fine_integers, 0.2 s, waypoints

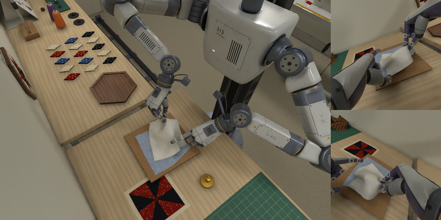R 447 -26 101, 0 30 -96, 100 -3 -1, 0, tips 16 38 125, 23 51 126, 6 45 63, -10 43 56, -22 42 51. L 402 101 70, 4 -41 -91, -98 15 -11, 41, tips 18 -37 124, 27 -143 97, 6 -44 74, -10 -40 66, -21 -39 60. Base. Camera 776 359 859, -39 -44 -81, -75 67 0
44740,-2605,10081,-20894,-20260,-3046,0,1559,3835,12486,2285,5136,12604,635,4460,6275,-1046,4304,5575,-2189,4180,5081,40232,10124,7012,18410,-21842,5115,4136,1841,-3709,12359,2689,-14305,9718,648,-4385,7433,-1014,-4017,6600,-2119,-3917,6001,0,0,0

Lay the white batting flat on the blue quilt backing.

44274,-2853,9023,-20862,-20158,-2766,0,1677,5532,11857,1926,3536,11913,635,4462,6315,-1022,4269,5588,-2136,4156,5102,40726,10235,7291,18000,-22028,4666,4171,1848,-3692,12359,2697,-14303,9721,649,-4386,7443,-1043,-3977,6599,-2105,-3981,5954,-2,2,1
